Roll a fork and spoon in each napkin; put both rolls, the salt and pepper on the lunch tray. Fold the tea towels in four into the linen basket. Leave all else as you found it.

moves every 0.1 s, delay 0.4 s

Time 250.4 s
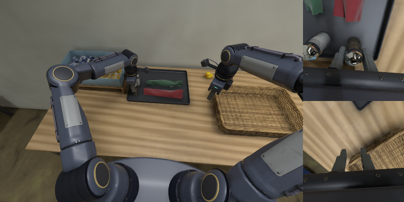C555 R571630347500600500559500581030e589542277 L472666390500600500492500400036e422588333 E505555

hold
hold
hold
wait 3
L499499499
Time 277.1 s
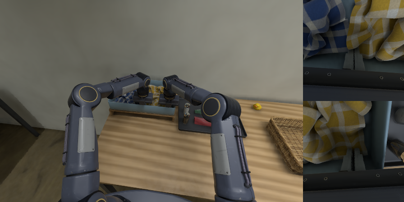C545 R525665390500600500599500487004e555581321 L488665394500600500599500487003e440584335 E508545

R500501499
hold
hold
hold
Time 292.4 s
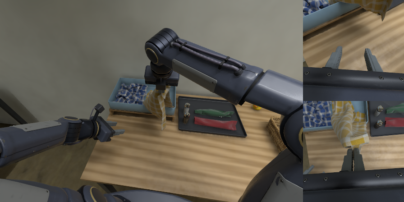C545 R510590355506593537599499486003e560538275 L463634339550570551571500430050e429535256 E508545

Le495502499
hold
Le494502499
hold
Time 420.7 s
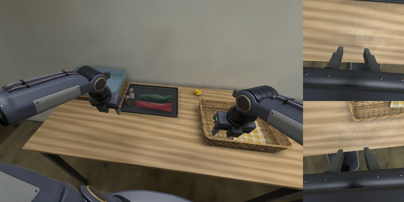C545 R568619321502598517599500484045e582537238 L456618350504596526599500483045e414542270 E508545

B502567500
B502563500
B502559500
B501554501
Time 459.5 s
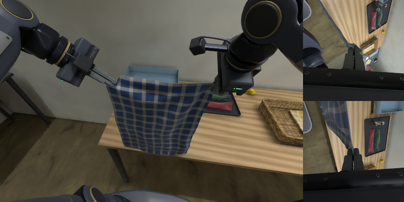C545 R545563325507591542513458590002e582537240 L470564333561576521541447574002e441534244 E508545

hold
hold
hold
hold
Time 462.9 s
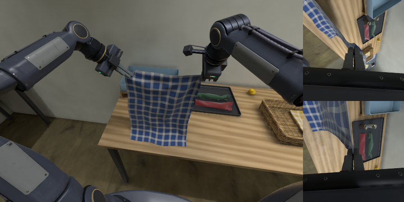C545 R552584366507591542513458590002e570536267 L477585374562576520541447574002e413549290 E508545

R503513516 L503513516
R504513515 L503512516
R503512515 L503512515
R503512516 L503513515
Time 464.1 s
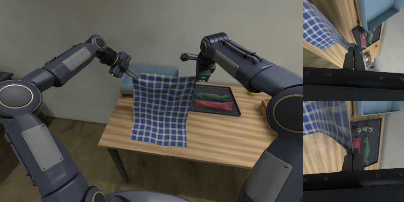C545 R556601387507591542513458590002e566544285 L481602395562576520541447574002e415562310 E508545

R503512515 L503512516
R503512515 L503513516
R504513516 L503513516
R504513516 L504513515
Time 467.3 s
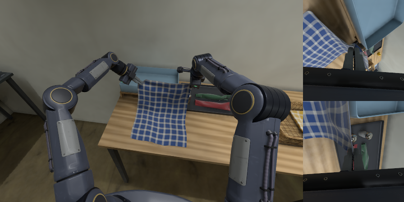C545 R558628405507590542513457589002e564558304 L484629413562576521548443567002e421580327 E508545

R497510476 L497509478504508502500
R497509477 L497509478504508502500
R497509476e496490489 L496509478505508502500
R497509476 L496509478505508502500
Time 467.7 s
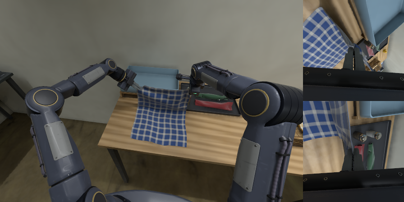C545 R557633395507590542513457590002e565552297 L482633405561576521554441560002e414577321 E508545

R496510476 L496509478505509502500
R497510476 L497509478505509503500
R497509477 L497510478504508503500
R497510479 L497511479504508502500
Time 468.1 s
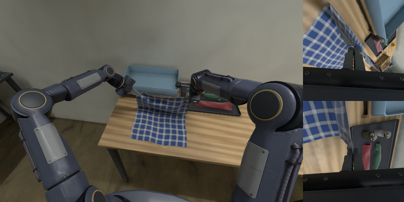C545 R555637386507590542513457590002e564548292 L481637396561577519562439549002e408575317 E508545

R497512482 L496511482504508501500e489505494
R498513482 L497512483504508502500e490506495
R497512483 L498512483504507502500
R498512483 L499511483504507502500
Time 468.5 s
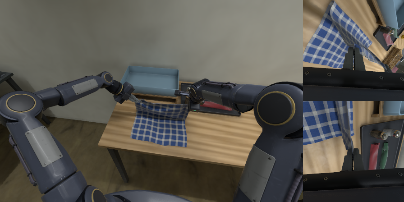C545 R553641377507590542513457590002e563545288 L479642387561578516569438537002e404574313 E508545

R498513483 L498511484504507502500
R497513483 L498512484504507502500
R498513483 L497512484504507501500
R498513482 L498511483503508501500
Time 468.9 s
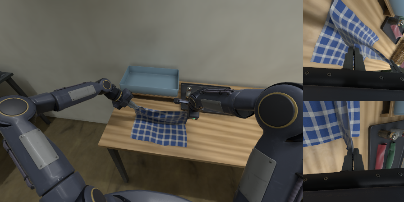C545 R552646370507590542513457590002e562544286 L478647381561578515574438526002e401576311 E508545

R498513483 L498511483503508502500
R498514484 L498513485504507502500
R498514486 L498515487504507501500
R498515486 L498516486503507501500
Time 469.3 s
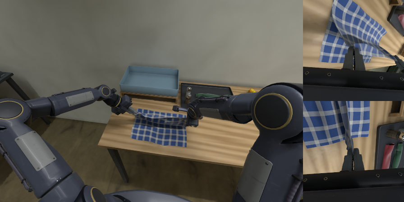C545 R551653363507590542513457590002e559543285 L477653374560579512578438513002e397577308 E508545

R498515486 L498515487503507501500
R499515486 L498515487504507502500
R499516485 L499515487504507502500e494510499
R499515486 L499515487504507501500e493511499
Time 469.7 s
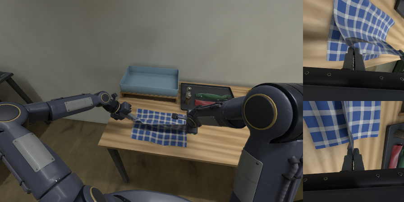C545 R550660357507591542513458590002e553543286 L476659368560579510580439502002e395580307 E508545

R498516486 L499515486503507501500e494511500
R498517487 L499516487503507501500e495509501
R498519488 L499518487503507501500e496511501
R498520488 L498519488503506501500
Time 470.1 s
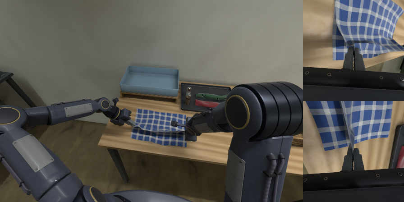C545 R549666351507591542513458590002e545544288 L475666363560580508580441490002e392584306 E508545

R499519489 L499518488502506501500
R500511493 L500510492502504501500
hold
R501500498
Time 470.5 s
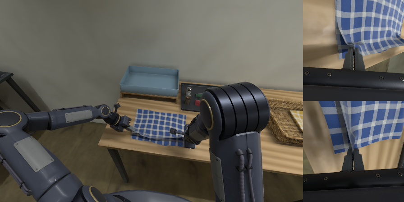C545 R548673347507591542513458590002e537547291 L474672358559580506580443481002e391587306 E508545

hold
hold
R501499498500500500514 L499499499500500500515
R502498498500500500516 L497498498500500500514
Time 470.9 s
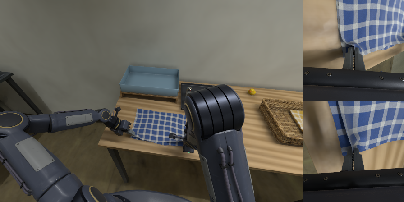C545 R548677344507591542513458590002e530552294 L474676356559581505579444476002e390589307 E508545

R502498497 L496498497
R503498497500500500516 L495497497500500500517
R508496496 L490495498
R515493494 L485492500500500500506
R518492493 L483491500
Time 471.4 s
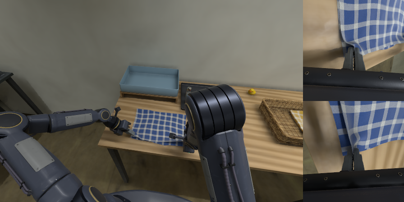C545 R548677344507591542513458590011e531551293 L473676355559581505579444476009e389589306 E508545

R517492494500501500513 L485490501500500501511
R515488502497505502500 L488487502501499506500
R513483511495509505511 L492484503502498512511
R515479516494512506500 L496481503502498516500
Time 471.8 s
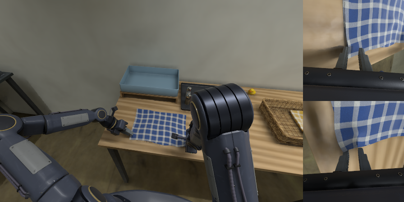C545 R552675342507591542513458590020e536549292 L468674355559581505579444476022e387588301 E508545

R514478517493512505511 L496480504501498516511
R512478516493512505500 L494480504502497516500e524468501
R509480514494511506500 L494481504502497514500e522473500
R505487508496507504500 L497488501501498509500e514484500
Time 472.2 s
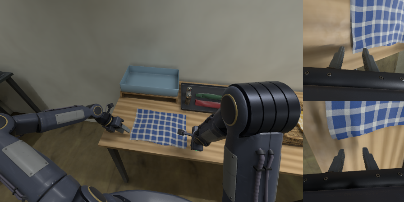C545 R558670345507593537523463590044e558544288 L463668357549587507586454477044e393576300 E508545

R502495503 L499495500e506495501
hold
hold
hold
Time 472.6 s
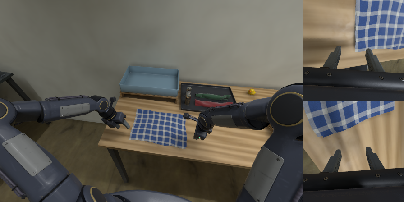C545 R563661351505596527540474588055e571545286 L460661359529595511594473480055e401565300 E508545

hold
R501500499
hold
R501500499
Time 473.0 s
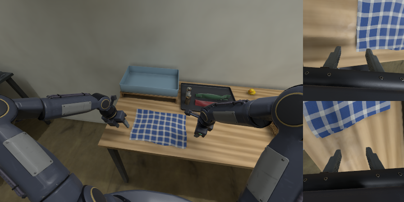C545 R563661352504597526541475588055e571545286 L460661359528595511595475480055e401564300 E508545

R501500499
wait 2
R491500510499507502500 L510500497501500502500
R482500521498514503500 L518501495501500503500
R478501527497517504500 L522502494501500504500
R479501526497518504500 L522502494501499504500
R479500525497518504500 L522502494501499504500
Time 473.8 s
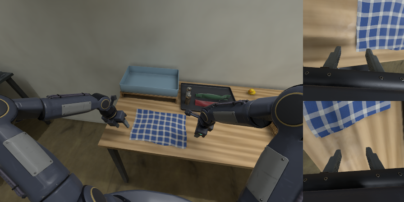C545 R562661354504597525544476586055e570546288 L462661359527596511595476480055e402564301 E508545

R479500524497517504500 L522502494500500503500
R478501525497517504500 L523502494500500503500
R479501525498517504500 L522501494501499504500
R478501525498517504500 L522501494501499504500e518500513
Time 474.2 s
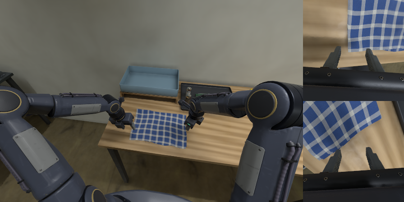C545 R554662363505598520564482575055e565550295 L470662356522597512596481480055e408562304 E508545

R479502524497517504500 L523502494501500503500
R478505520497517503500 L523505495501500503500
R478509515498517502500 L524508496500499504500
R477510512498517502500 L524510496500499503500
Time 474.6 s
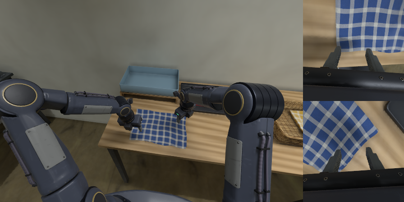C545 R543663376503599514583490554055e555558305 L480663354516598513597487481055e417560310 E508545

R479510512498517502500 L523510497501499503500
R477510512497517502500 L523509497501499503500
R477511512497517501500 L524509496501499503500
R477511512498518501500 L524510496501500503500
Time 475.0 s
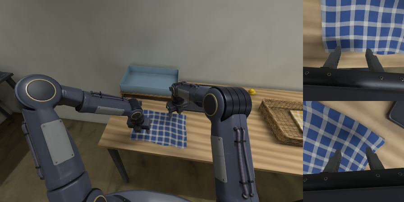C545 R535666383503600509594494535055e549565311 L489666353511598513598491482055e424561315 E508545

R477511511498518502500 L524510496501500503500e525511514
R477511511497517502500 L524510497501499503500
R479512511497516502500 L522510497500499503500
R486513506499510501500 L514511497
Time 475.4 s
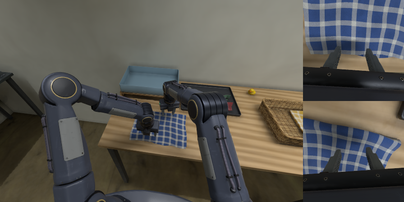C545 R525670388502600504599497510055e541575317 L499670352507599515598495483055e435563321 E508545

R496514501 L504512498
R499514499 L500513498
R500513499 L500512499
R501508499 L500508499
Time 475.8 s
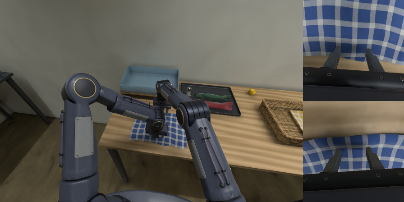C545 R515676393501600499599499485055e534590322 L509676351502599515599500484055e448568327 E508545

hold
R501504499
hold
hold
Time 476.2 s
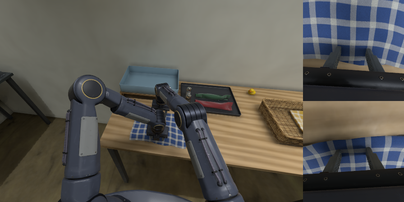C545 R515681394500600500599500485054e533593323 L509680351502599515599500484055e449570329 E508545

R501504499500500500490 L500502500500500500490
hold
hold
hold
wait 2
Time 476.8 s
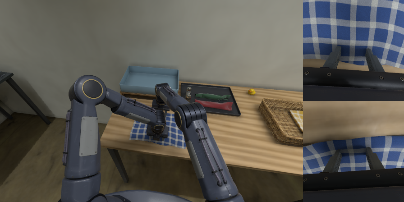C545 R515681394500600500599500485054e534593323 L509680351502599515599500484055e450571329 E508545

R501504498499500500490 L500502499500500500490
R501504498499500500490
hold
hold
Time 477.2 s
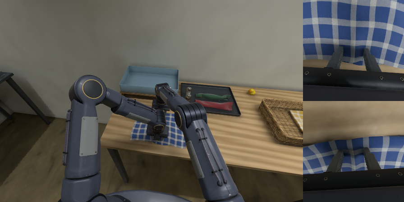C545 R515681394500600500599500484045e534593323 L509680351502599515599500484045e450571329 E508545

R501504498500500500490 L500502499500500500490
R501504498500500500490 L500502499500500500490
R501504498500500499490
hold
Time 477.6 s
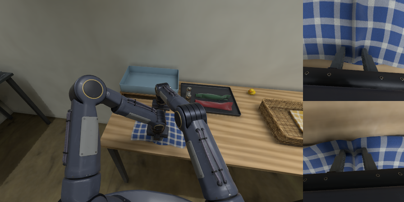C545 R515681394500600500599500484036e534594323 L509680351502599515599500484036e450571329 E508545

hold
hold
R502504497500500500490 L500502499500500500490
R502504497500500500490 L500502499500500500490
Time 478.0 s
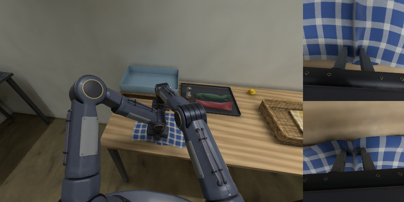C545 R515681394500600500599500484027e534594323 L509680351502599515599501484026e450570329 E508545

L500502499500500500490
hold
hold
hold
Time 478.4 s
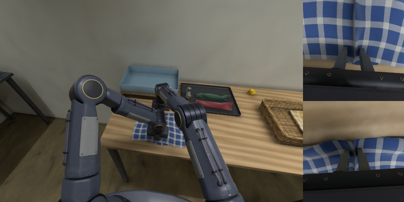C545 R515681394500600501599500484017e534593323 L509680351502599515599501484026e450570329 E508545

R502504498499500500491 L500502499500500500491
hold
hold
hold
hold
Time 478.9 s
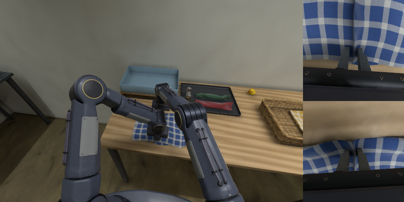C545 R515681394500600501599500484017e534593323 L509680351502599515599501484010e450570329 E508545

hold
R501504498500500499495 L499502499500500500495
hold
hold
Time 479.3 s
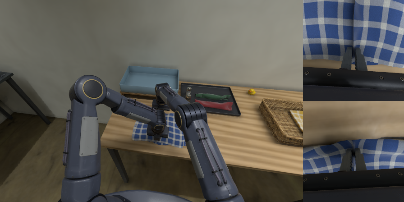C545 R515681394500600500599500484007e534593323 L509680351502599515599500484007e450571329 E508545

hold
hold
hold
hold
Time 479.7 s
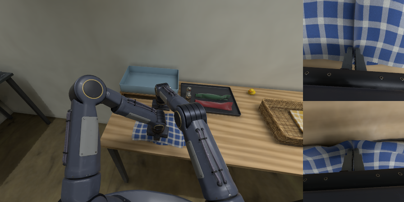C545 R515681394501600501599499484002e533593323 L509680351502599515599500484002e450570329 E508545

hold
R501497497 L499495499
R501490497 L499488499
R500484498 L500483498
R500482498 L500483497
R500482498 L500483498e493495496
R500483498 L500483499
R500483498 L500483499
